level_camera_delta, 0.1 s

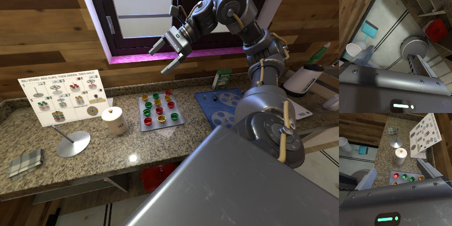R -44 184 446, -77 60 -21, -44 -27 86, 110. L -531 360 -184, 0 100 0, 73 0 68, 110. Base. Head -43 47. Camera 602, 0 73 68, 100 0 0

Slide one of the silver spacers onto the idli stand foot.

R573534579473549496500 L500500500500500500500 E501500
